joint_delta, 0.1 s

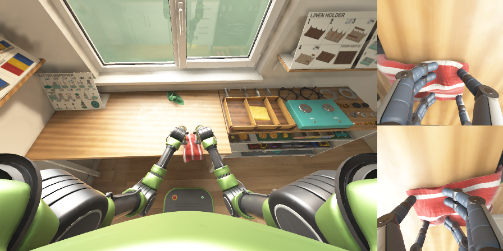R joints -20 -1 97 -7 -55 -158, 504 -62 800, 0 14 -99, -100 -3 0, 53, tips 0 -57 145, 12 13 145, -12 14 147. L joints -25 0 95 -12 -55 -149, 503 27 799, 1 -14 -99, 100 0 1, 39, tips 0 43 148, 12 -13 146, -12 -14 147. Torso joints 660. Base. Head 0 58. Camera 100 0 1651, 53 0 -85, 0 -100 0

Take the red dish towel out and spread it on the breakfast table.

R501500497501503499501t500500501i500502501m500500500 L501502497501500500510t500509499i500498500m500500500 B500500500
